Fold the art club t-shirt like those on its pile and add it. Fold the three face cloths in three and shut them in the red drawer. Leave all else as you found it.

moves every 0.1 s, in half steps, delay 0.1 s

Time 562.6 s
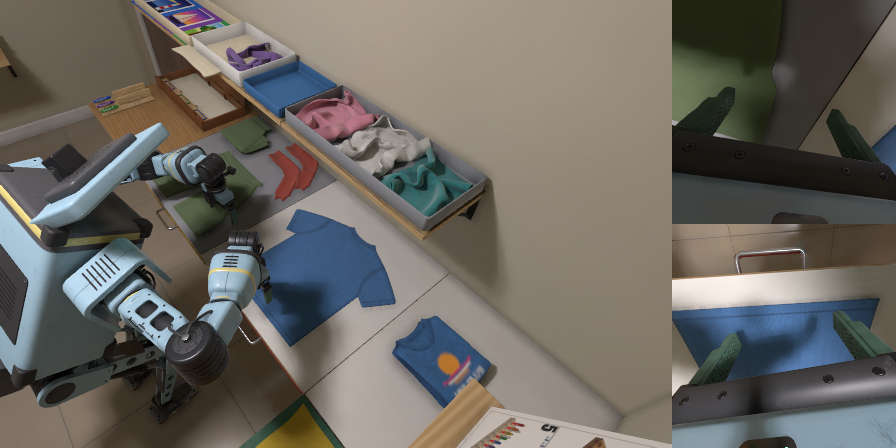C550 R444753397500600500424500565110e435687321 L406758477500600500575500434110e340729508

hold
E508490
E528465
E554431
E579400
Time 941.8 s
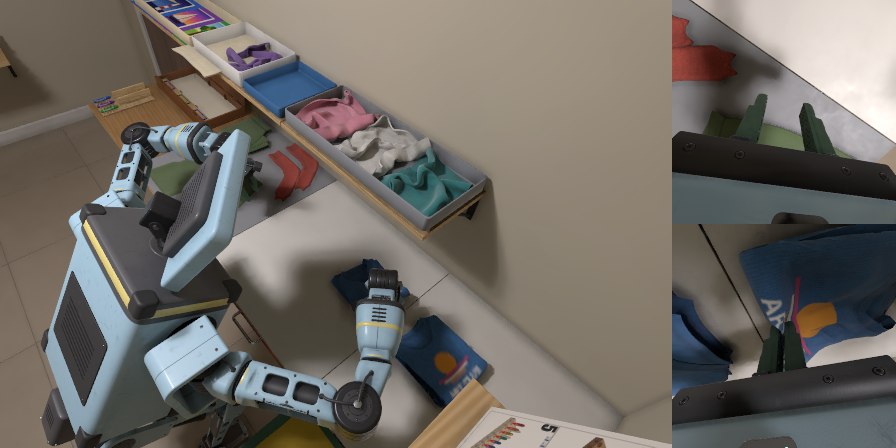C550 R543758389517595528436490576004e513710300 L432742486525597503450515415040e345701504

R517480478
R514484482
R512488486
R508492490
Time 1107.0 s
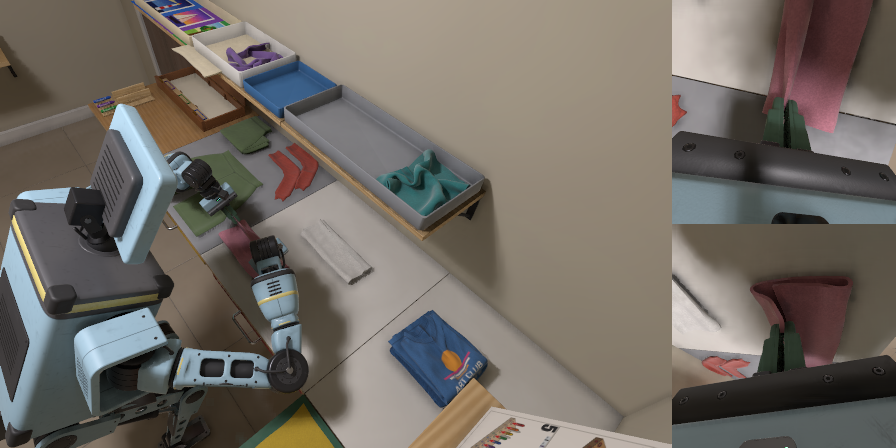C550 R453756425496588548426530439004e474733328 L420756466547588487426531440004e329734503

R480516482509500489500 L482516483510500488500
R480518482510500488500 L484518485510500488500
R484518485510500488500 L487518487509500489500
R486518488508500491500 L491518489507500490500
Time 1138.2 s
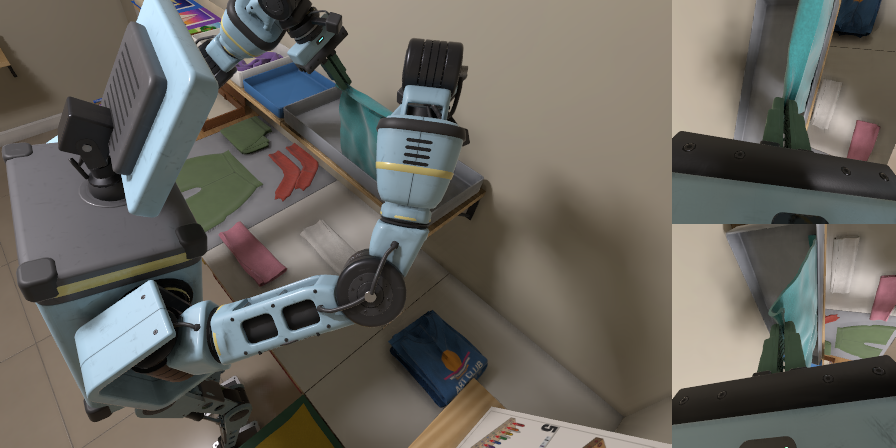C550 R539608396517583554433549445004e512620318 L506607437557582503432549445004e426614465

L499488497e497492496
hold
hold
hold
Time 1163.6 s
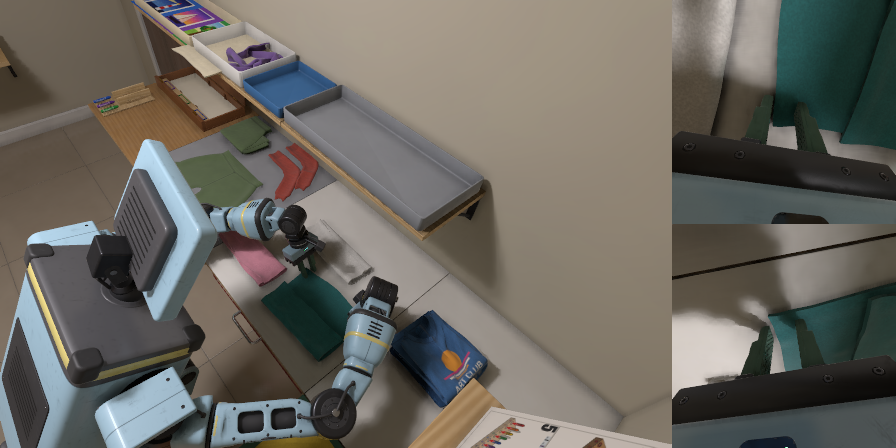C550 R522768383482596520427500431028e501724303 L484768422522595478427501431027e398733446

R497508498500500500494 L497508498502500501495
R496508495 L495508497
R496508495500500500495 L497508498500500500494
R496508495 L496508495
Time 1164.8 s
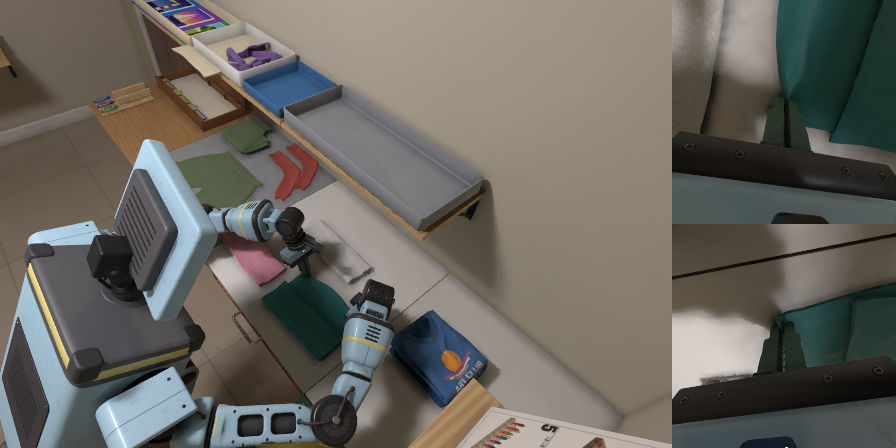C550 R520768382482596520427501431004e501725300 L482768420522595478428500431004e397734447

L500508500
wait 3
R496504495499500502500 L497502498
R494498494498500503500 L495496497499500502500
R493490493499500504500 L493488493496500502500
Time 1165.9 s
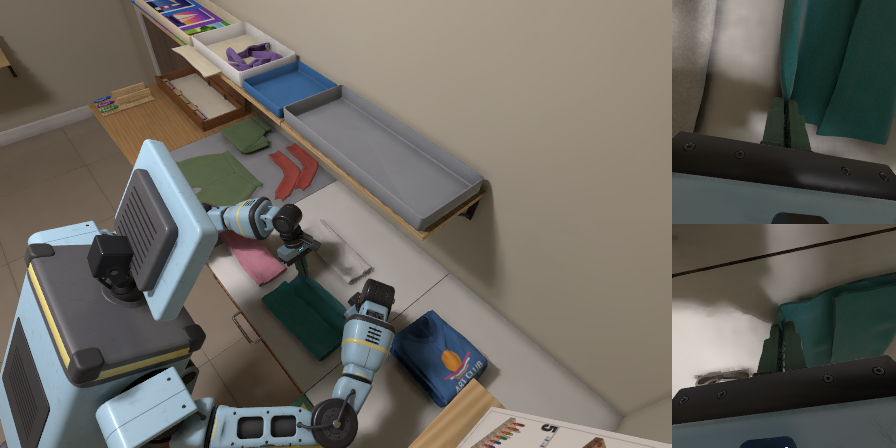C550 R517764379478596518427497432004e501724298 L480764418520594474427497432004e396733448

R481474485504500501500 L482478483501500496500
R481476482507500497500 L482478481504500493500
R481478482509500494500 L482478481506500492500
R480480480511498495500 L480480480505500489500
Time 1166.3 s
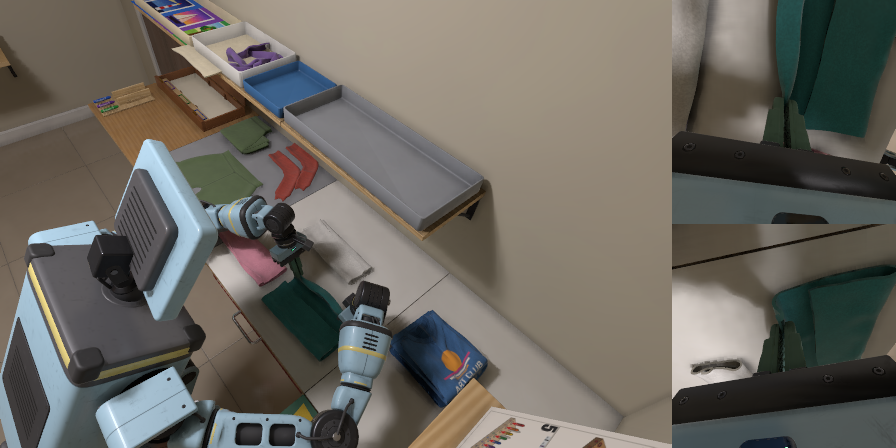C550 R513759375480595522427500432004e501723292 L476759414524594475427501431004e394733450

R480482480511498495500 L480484480506500487500
R482488481512500493500 L480490480508500488500
R483494482510500492500 L482496481508502488500
R484498480511500491500 L482500483509502489500
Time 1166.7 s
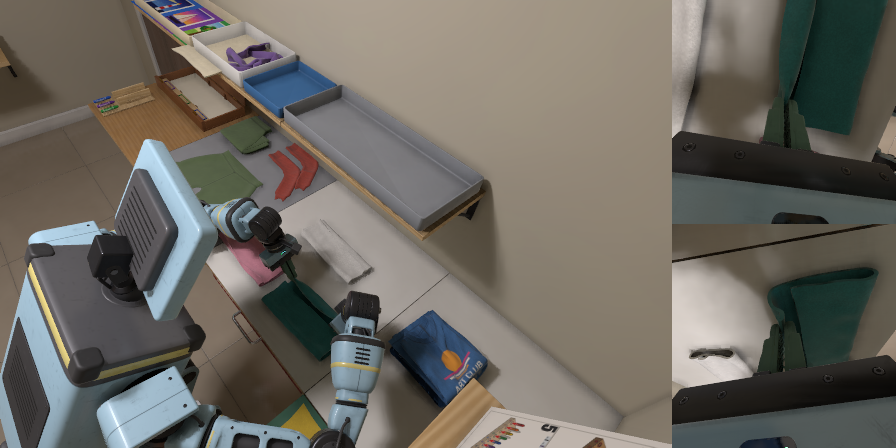C550 R509755371485594530427510432004e500723283 L471755409533592480428511432003e391735452

R483500482511500491500 L484502485509500489500
R483502482511500491500 L485504483509500489500
R485504483511500491500 L484504485508500488500
R485506483512498489500 L483504486509500487500
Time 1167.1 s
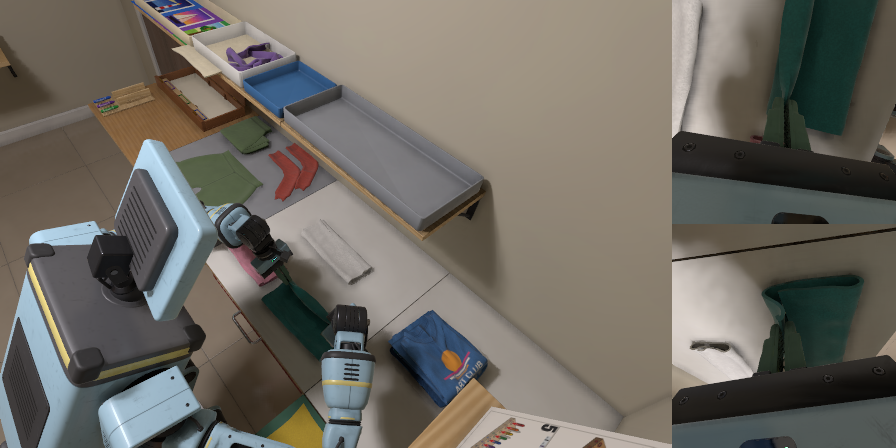C550 R505756367491592537429520433004e498723274 L468756406540591486429521433003e388736454

R484506485511498488500 L483506486511502488500
R482510483509500489500 L484510485509502489500
R482512483511500491500 L486512486509500489500
R484514485511500491500 L486514486509500489500
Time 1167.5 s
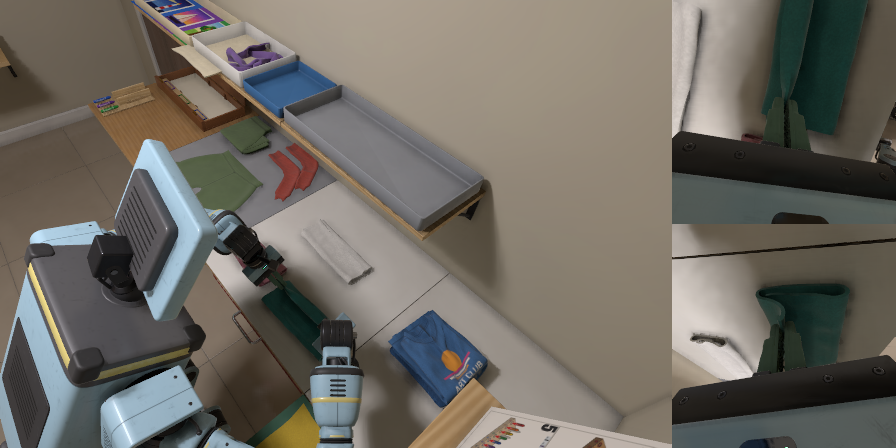C550 R501758363499589546431533435004e495723262 L464758402549587493431534436003e385739455

R484516485511500491500 L486514486508500488500e489506505
R487516487511500491500 L489514488508500488500
R489516488508500491500 L491514492508502491500
R491514492507500493500 L493514493506502494500
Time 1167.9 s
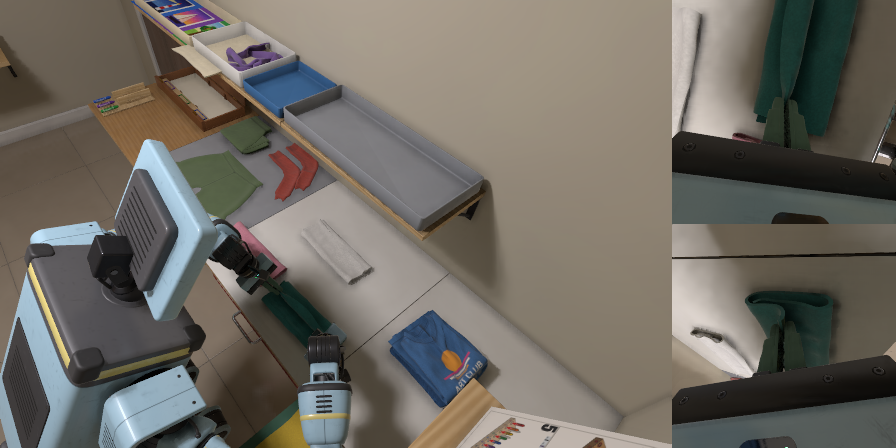C550 R499761360505586551434541438004e492723256 L462760400555583497434542438003e383740456

R492510494 L496510495503500495500
R495506497 L497506498
R499502497501500498500 L498500499501500498500
hold
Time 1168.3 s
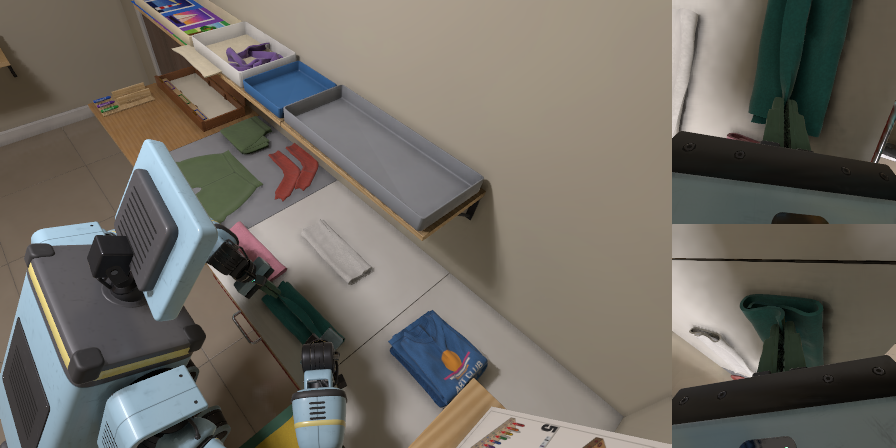C550 R497763359507584554435544439004e490723253 L461762399557582499435545439003e382742456

R500500500 L500500500
hold
hold
R500500500499500502514 L500500500499500502514
R498498499496500502505 L498498499496500502506
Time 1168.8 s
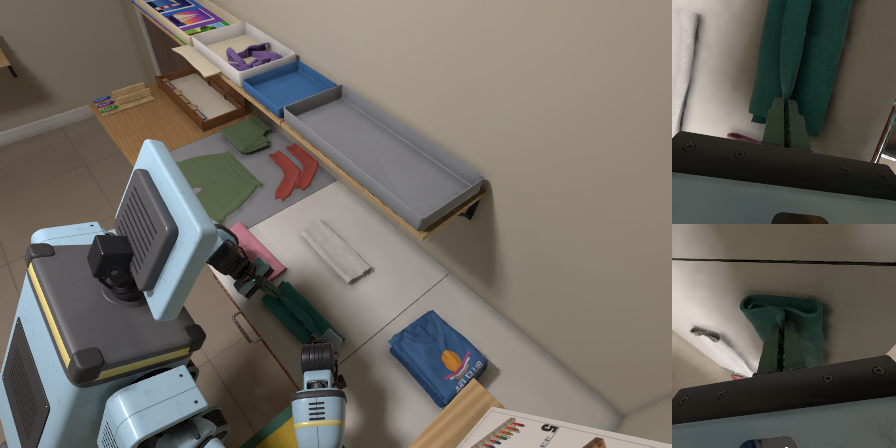C550 R497763359507584553435544439008e490723253 L460762399557582499434545439009e382742456

R498496499496500502508 L499498497496500502506
R497498498496500502500e504490505 L498498496495500504500
R495498497493500503514e506492506 L496498495494500506506
R492496494491500506500 L494498494493500507500
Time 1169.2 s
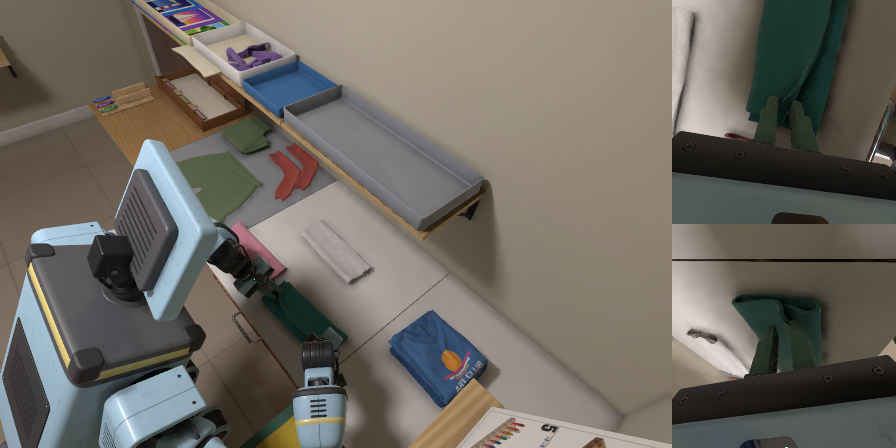C550 R497762359505586551434541437021e490722254 L460762398555583496433541438021e382742456

R487498491489500509505 L491498492491500511505
R484498487486500510500 L486498488489500512500
R484498485486500510507 L482498483489500512507
R483496486486502510500 L481498482489500512500
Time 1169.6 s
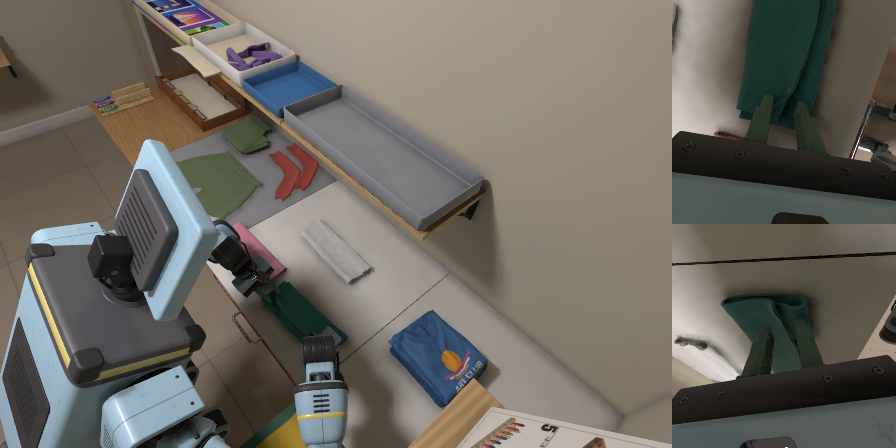C550 R494762356500590543432531434033e492722256 L458761396549587490431531435033e383742455

R483496486486502510500 L482498483489500512500
R486494488487500508500 L486494488489500512500
R488490492488502507500 L490488493489500509500
R491480496489502505500 L488480499492502509500
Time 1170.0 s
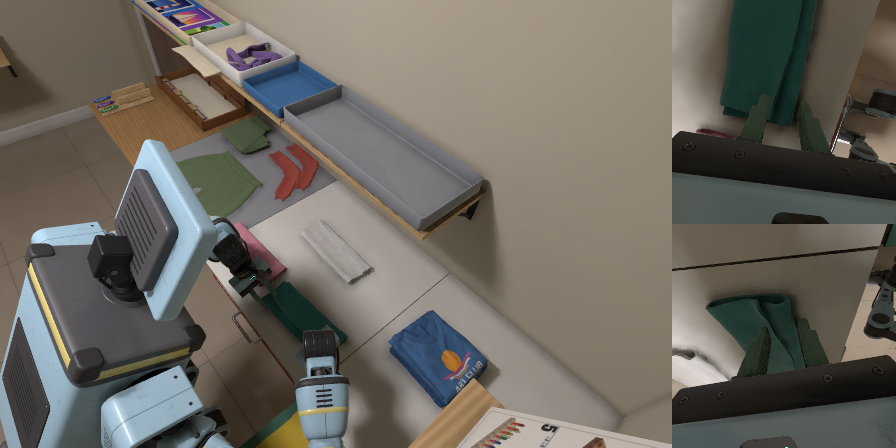C550 R490760354494594534429520432034e493721258 L454760393541590483428520433033e384743454

R491470499488502504500 L486472507493502507500
R491466503489502502500 L482466512494502506500
R489470505491502503500 L481466514496502507500
R487474506495504504500 L481470518
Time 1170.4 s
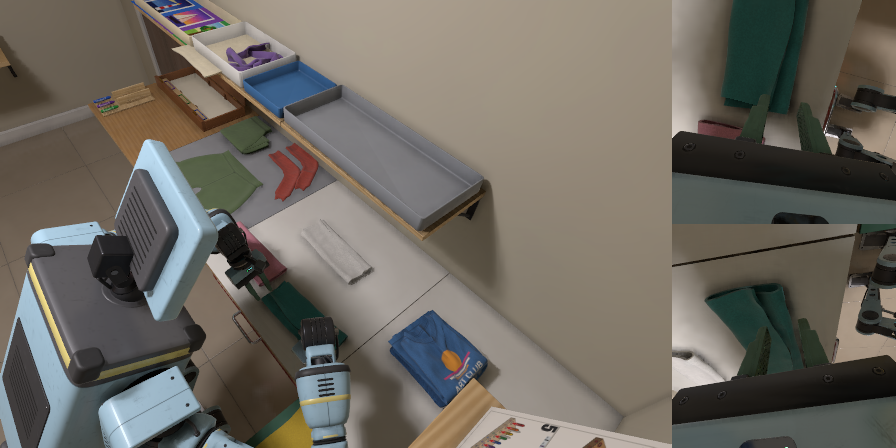C550 R488754354492596527427513432034e495720263 L451754395536591478427513433033e383740456

R484476506 L478472522499502502500
R478478512 L476476525
R475480517502502501500 L476478529502502501500
R472482520 L472478532
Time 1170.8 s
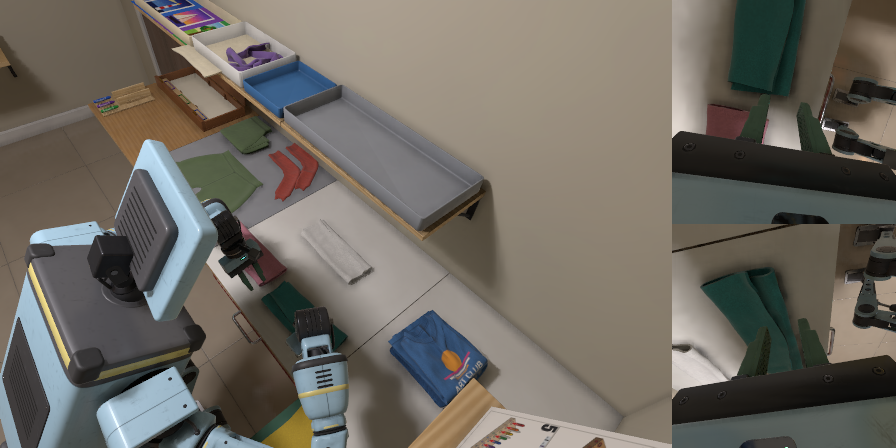C550 R484749356491596526426511434034e497719268 L446748400534591477426511434033e381737459

R470484521502502501500 L469478532502502501500
R466484526 L466480537501502503500
R464484529502502501500 L463482541501502503500
R460486531e510490543 L462484542502502501500e452484526
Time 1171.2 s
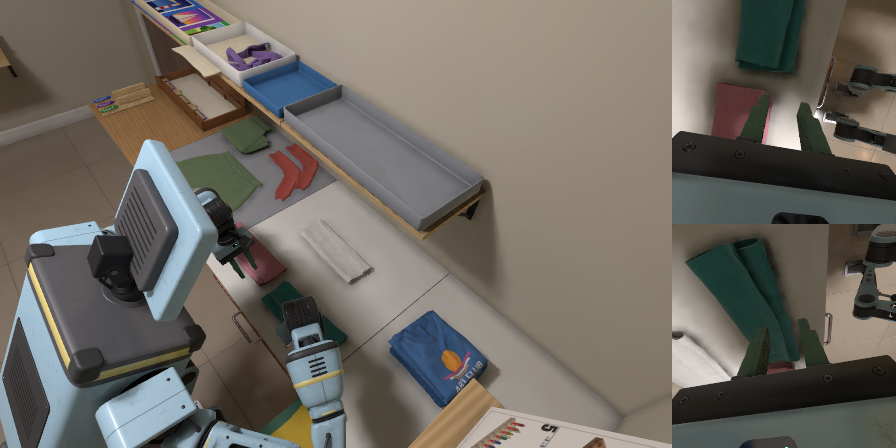C550 R477745361491596527425511435034e499718274 L439743407533592477425511435033e374735464

R458488530500502500500 L461488541502504501500e443470532
R461490530502502501500 L462488539e442470529
R466494526 L466490537e452482518
R474496521 L474492528e465492510
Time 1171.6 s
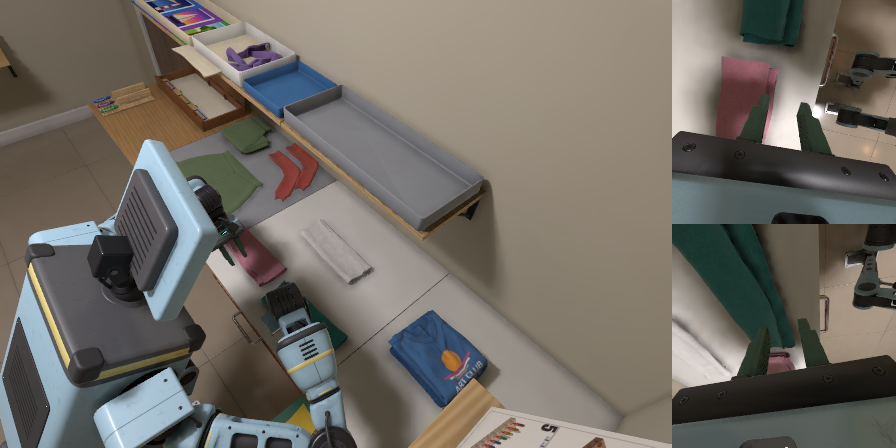C550 R469743367491596528424511436034e501717284 L431741416532592477423511437033e363730470

R476498518500502500500 L480496523502500501500
R485498512 L487498516
hold
hold
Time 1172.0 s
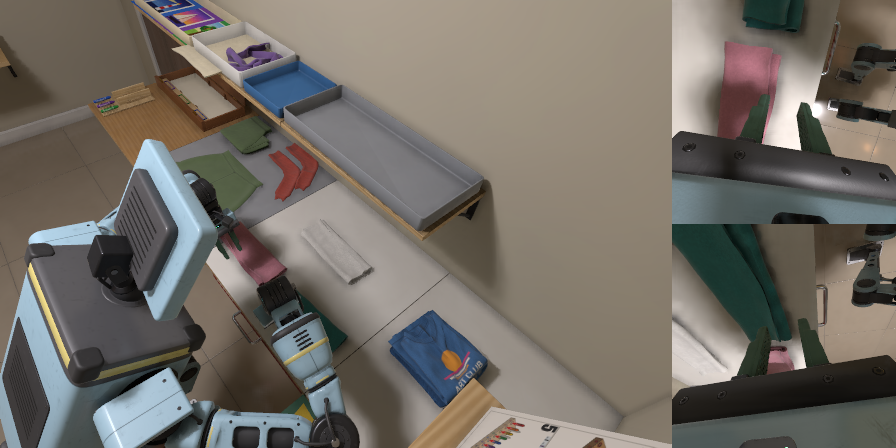C550 R465742370491596528423511437034e502716290 L427740421532592478423511437033e356729472

hold
hold
B500501500
B500506500
B500514499
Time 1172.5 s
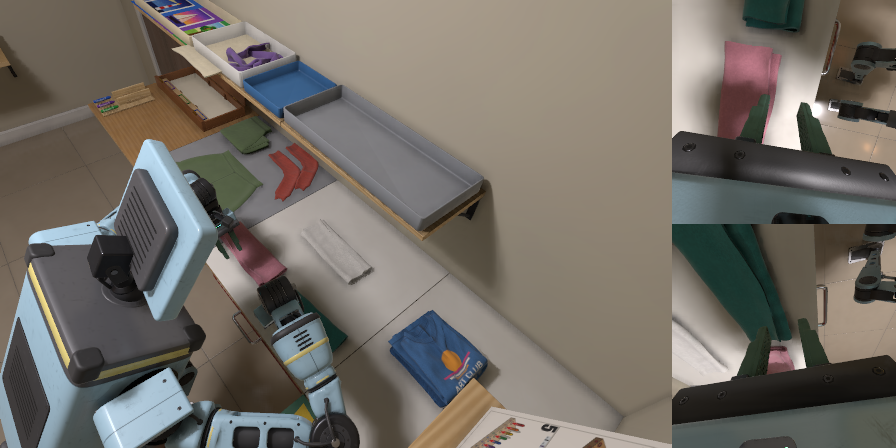C550 R465742370491596528423511437034e502716290 L427740421532592478423511437033e356729472

B499522499
B499527499
B499528499
B499525499
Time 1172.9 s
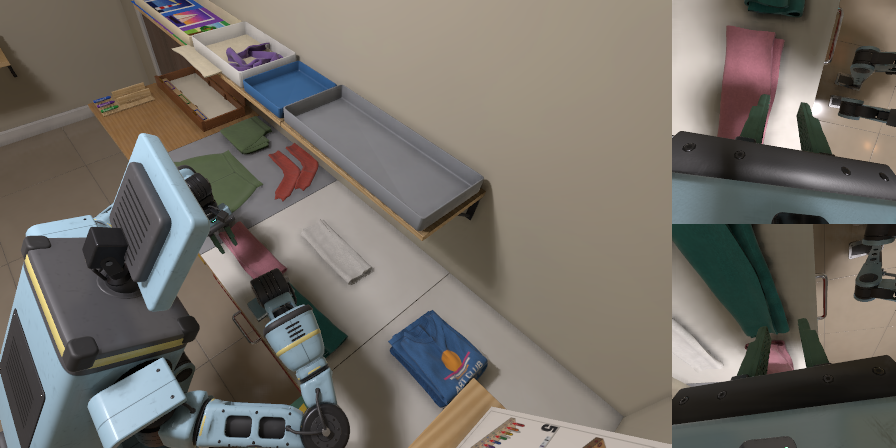C550 R459742376491596528423511437034e496717296 L422740427532592478423511437033e351729478

B499518499
B500509499
L502500497
hold
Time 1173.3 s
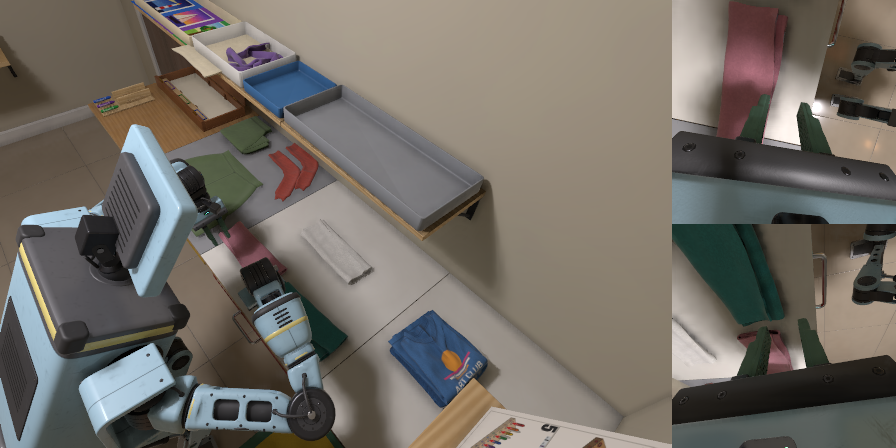C550 R454742382491596528423511437034e490716302 L416740433532592478423511437033e346729484

hold
hold
hold
hold
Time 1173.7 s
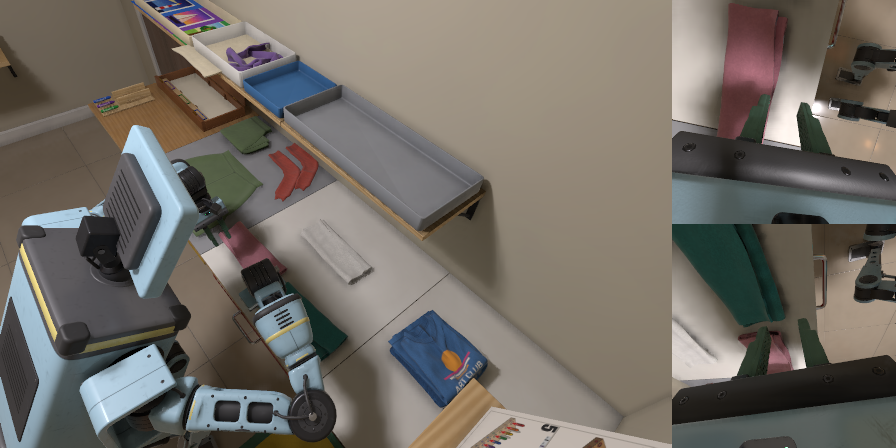C550 R454742382491596528423511437034e491716301 L417740432532592478423511437033e346729484

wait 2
R500502500 L500502500
Re498494496 Le494496498
Re497490493 Le491490496
Re495488492 Le488488497
Re495488492 Le486488496
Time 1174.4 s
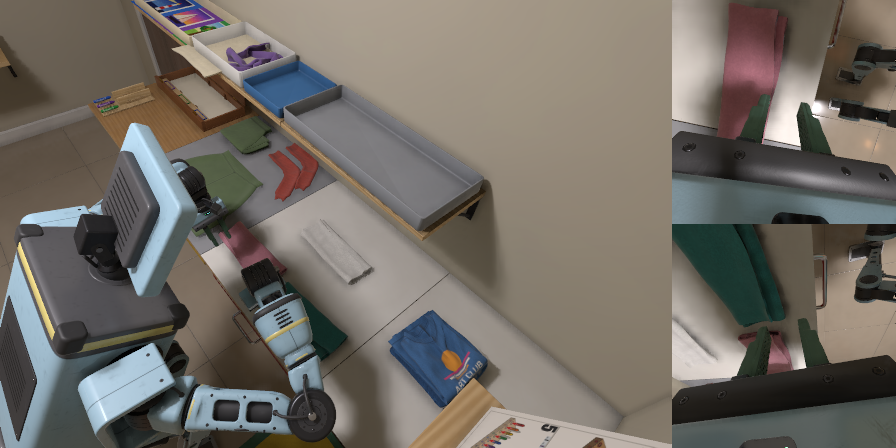C550 R454742382491596528423511437034e490715301 L417740432532592478423511437033e345728484

Re494484491 L500502500e484486495
R500502500e492482490 L500502500e484484495
Re492480490 Le483482493
Re492478490 Le483480493
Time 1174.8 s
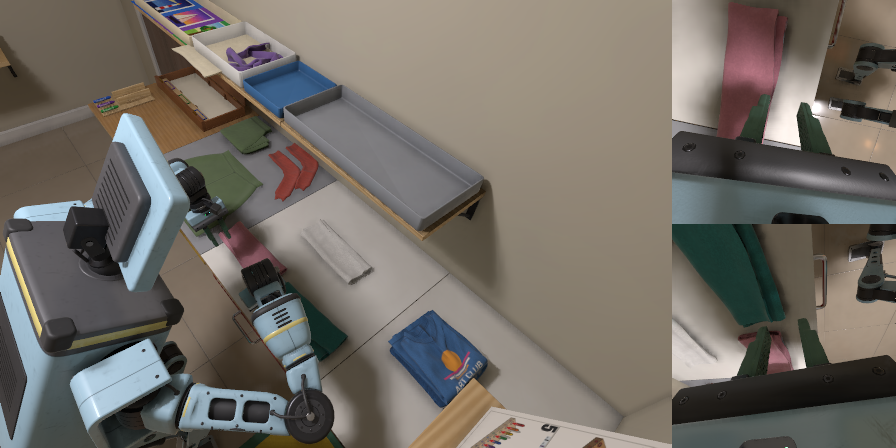C550 R454743382491596528423511437034e489712299 L417740432532592478423511437033e342724483

Re492478490 Le483478493
Re492480490 Le483478493
Re492476490 Le483476493
Re492476490 Le484476492
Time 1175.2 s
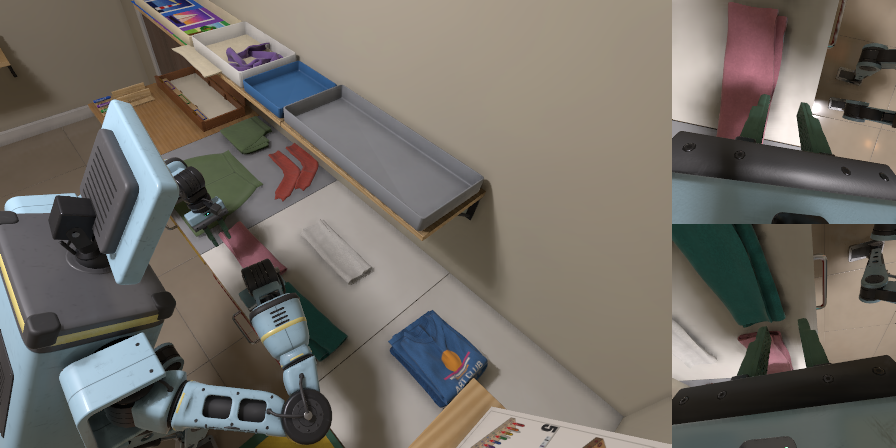C550 R454743382491596528423511437034e487707297 L417740432532592478423511437033e339720481

Re491476492 Le484476492
Re491474492 Le484474492
Re491472492 Le484472492
Re493474493 Le487474491
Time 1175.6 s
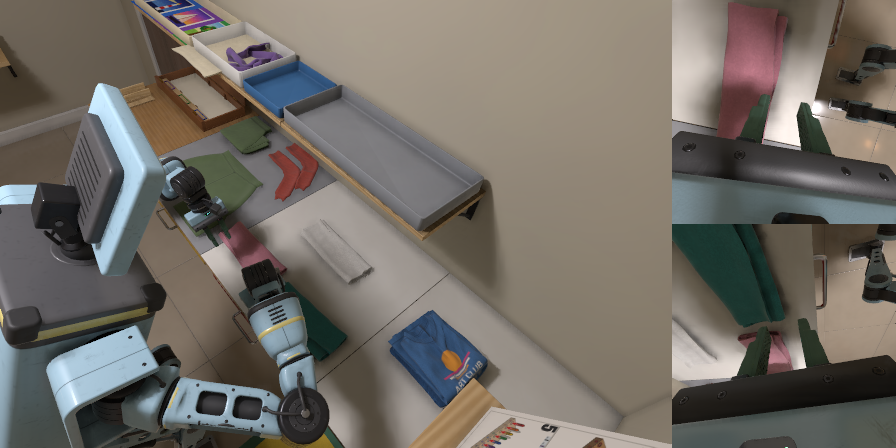C550 R454743382491596528423511437034e486702295 L417740432532592478423511437033e335714479

Re492478495 Le488478492
R500498500e493482496 Le490480493
Re495482497 L500498500e492482495
Re495486497 Le493486496
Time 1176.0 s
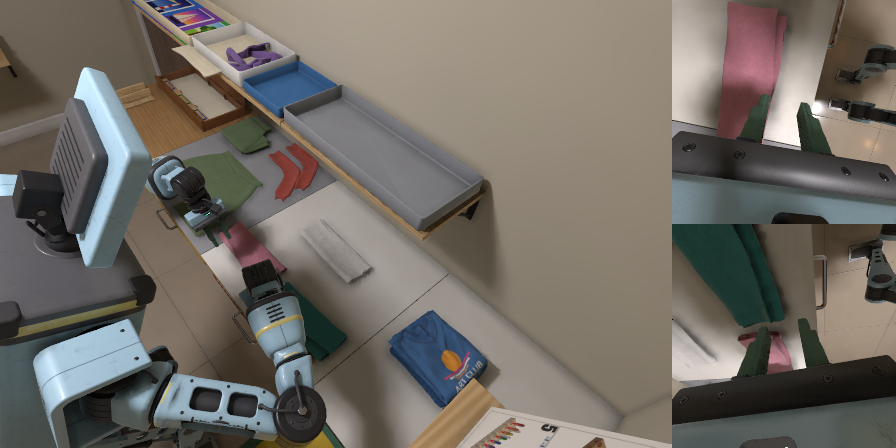C550 R454743382491596528423511437034e484697294 L417740432532592478423511437033e333709478

R500498500 L500496500
Re498494499 Le498492499
hold
hold
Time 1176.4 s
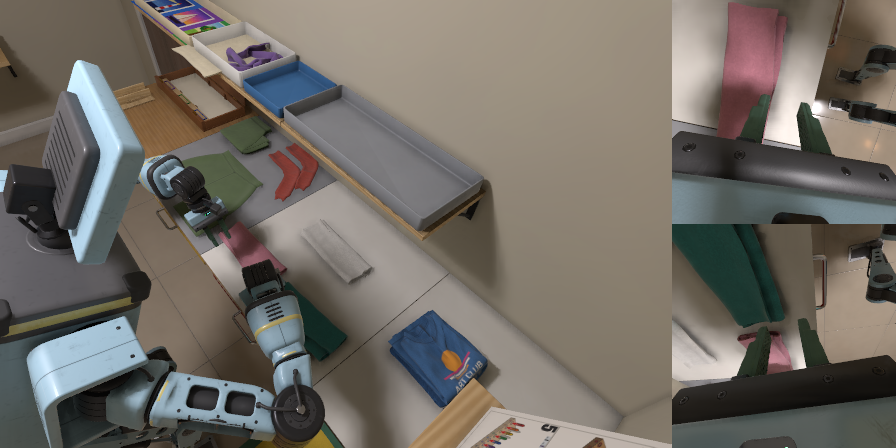C550 R454743382491596528423511437034e483695293 L417740432531592478423511437033e332707477

hold
hold
R508498495499494497500 L501502491
R515498491499488494500 L504506479503500499496
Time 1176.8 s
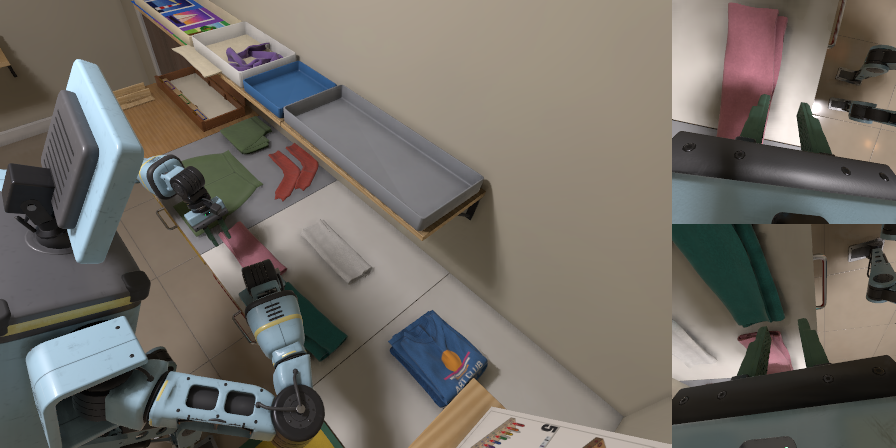C550 R454743382491596528423511437034e483695293 L417740432532592478423511437033e332707477

R523500486499484494500 L505510467507500500500
R528500483498480492505 L505510463507498500500
R536500478498474489500 L506514454507498500500
R541498477497470486500 L505520448509500501500
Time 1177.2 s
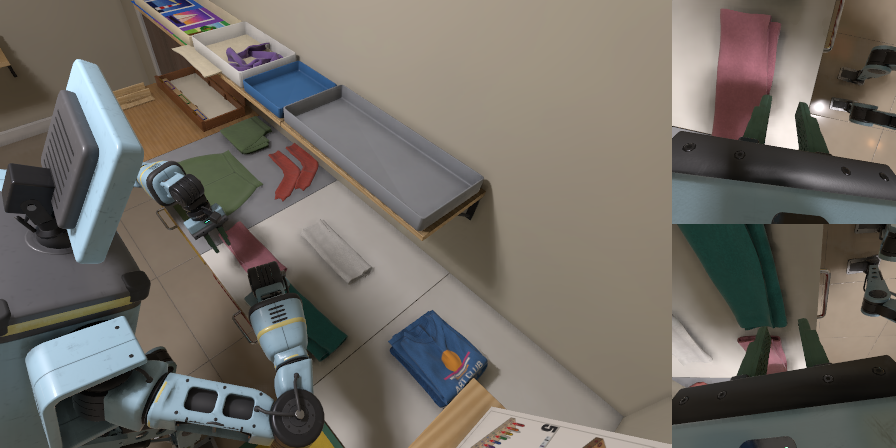C550 R459743379492596526432514428039e483693291 L418742426532593481423514437029e336709475

R541500477497468486500 L506520447509500501500
R541504477497468486503 L507520449510498499500
R541504477497468486500 L507520452510498499500
R542504480497468486504 L507522452510498499500
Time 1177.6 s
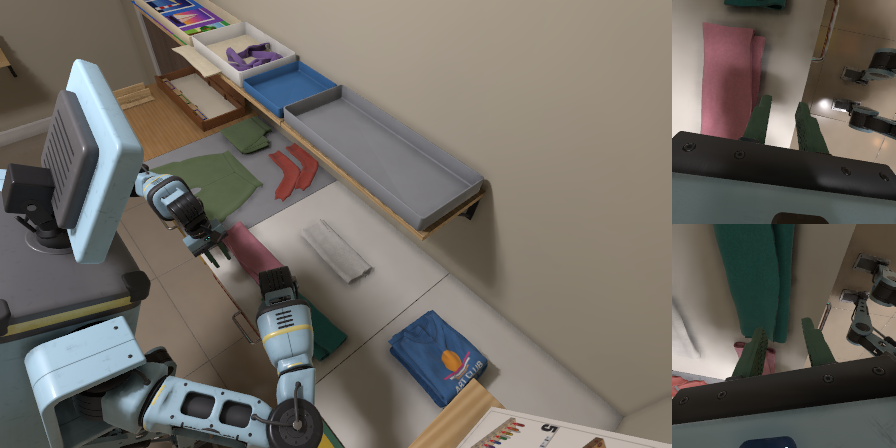C550 R468743374496597523452518414042e483691286 L419746415532594488424518438029e345713471

R539504480497470486500 L508522455510498499500
R539504480497470486500 L509522458509500501500
R538504482497468486500 L509524458509500501500
R535504483497468486500 L509528461509498501500
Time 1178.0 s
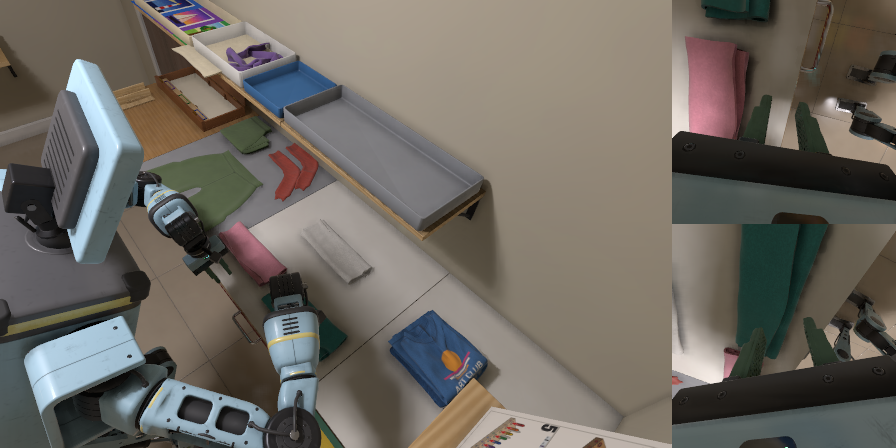C550 R476744370501598520475520405046e482689282 L421751405532595495424522438029e354717465

R534504481496468488500 L508528462507498500500
R533506483495468490500 L510528463506500499500
R531508485495468490500e499490494 L511530464504500498500
R531510485493466488500e500490493 L511532464503500499500
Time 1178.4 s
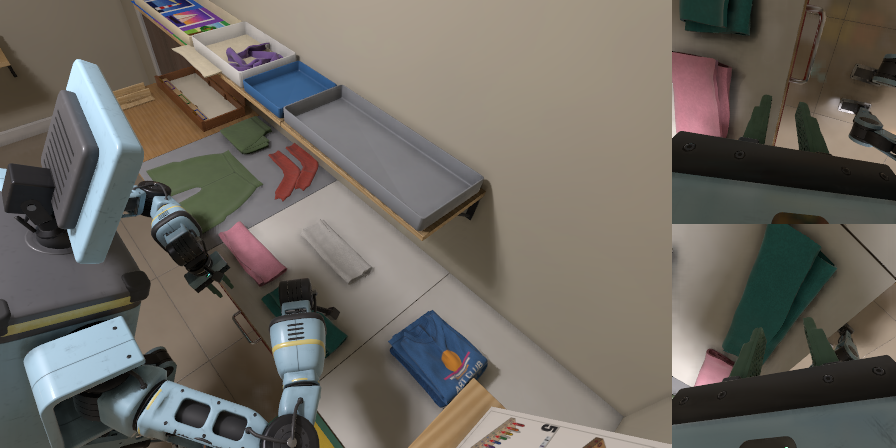C550 R484745366505598518501518402046e481688279 L423757397532595501425526439029e361722458

R531512485493466488500e499494494 L512534467504498501500
R529516485495468490500 L511534469
R529516488495468490500 L510532471504500498500
R527518489495468490500 L509536472504500498500
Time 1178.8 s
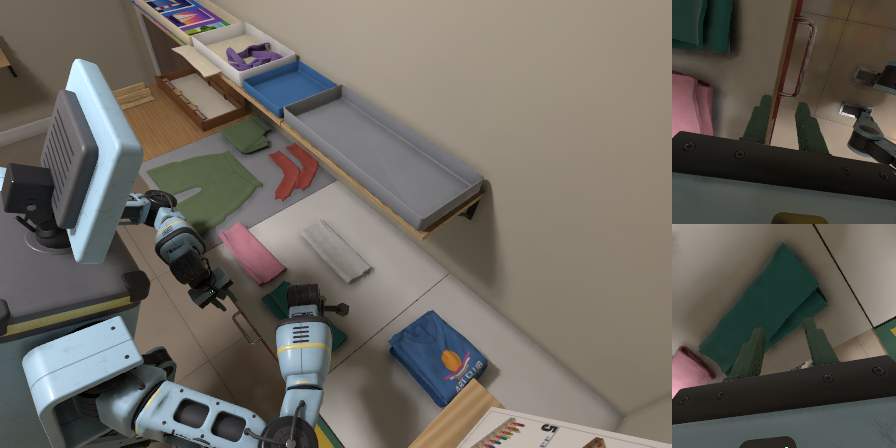C550 R491748363509598516527513405046e481687277 L425765390532595504426527439029e366725451

R527518489493468488500 L510540471504500501500
R525518488493468488500 L511540472504500501500
R523516491495472492500 L511536476
R519514493495476492500 L510530480503498499500
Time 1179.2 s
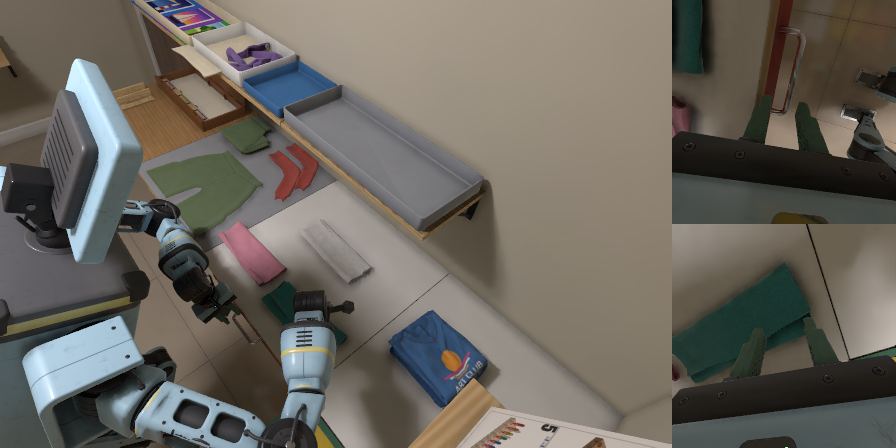C550 R497752360514598514553504415046e481688276 L428774383532594507426530440029e369730443

R512510496497482493500 L506522487
R508508498498486496500 L504516491501500498500
R506504499 L502510497
hold
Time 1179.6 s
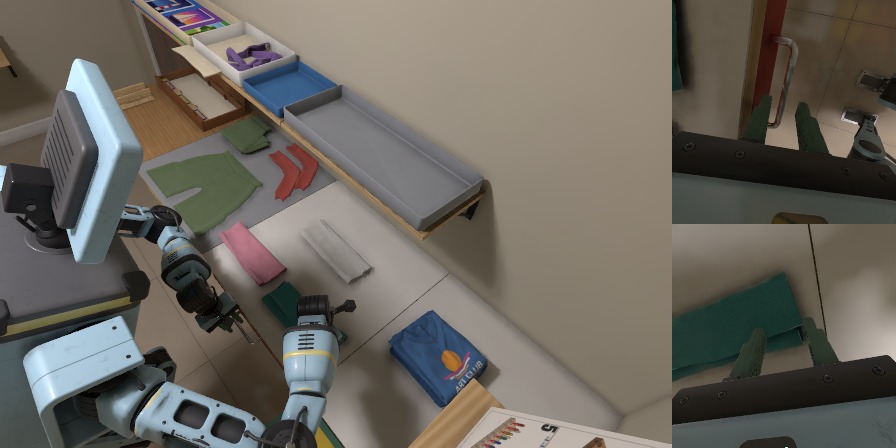C550 R500754359516598513563501422046e481688276 L429778380532594509426531440029e370731440

hold
hold
L500502500
L502506501
L503510502
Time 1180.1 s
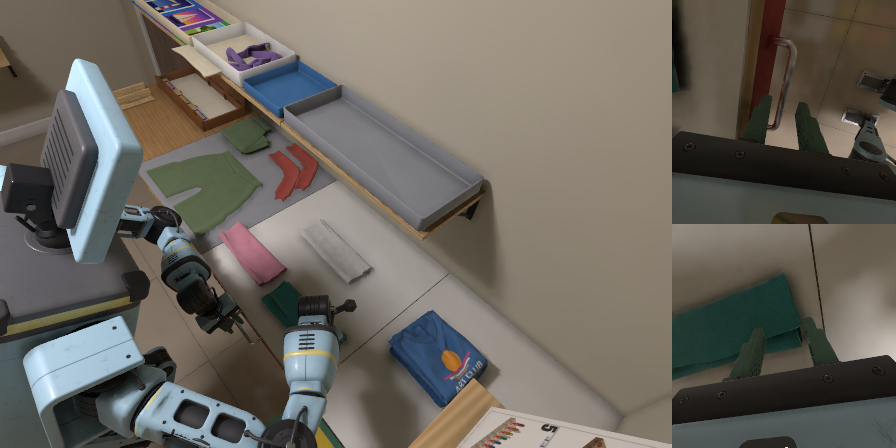C550 R500754359516598513563500422046e481688276 L429779380533594509426531440029e370731440

L502512504
L502512504
L503510502
L503508502
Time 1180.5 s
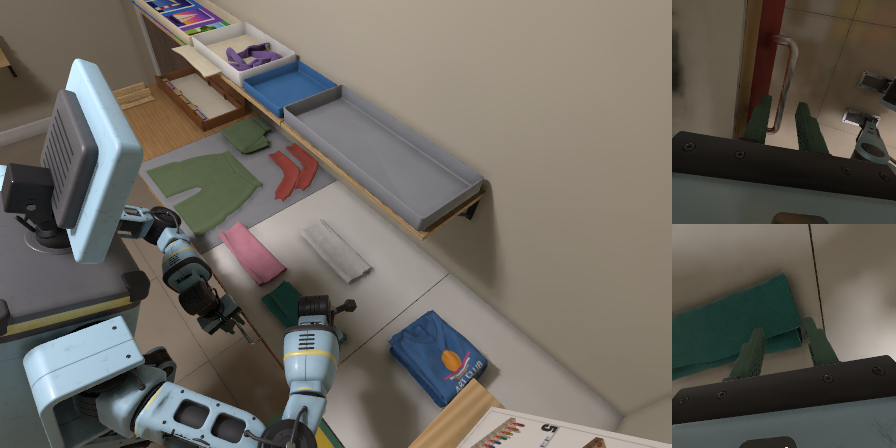C550 R500754359516598513563501422046e481688276 L430782381533594509426531440029e369732440

L502510501
L502510501
L503510502e504496501
L503510502
